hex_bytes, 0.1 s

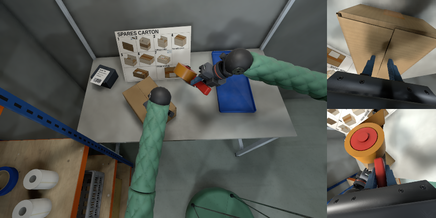R 110 600 419, -59 79 15, 79 60 -7, 22. L -96 726 386, -24 90 35, -82 0 -57, 35. Base. Camera 845, -5 90 44, 100 6 0

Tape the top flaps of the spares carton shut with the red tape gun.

82575C7C485D772893FCF800800800800800800AD6800800800
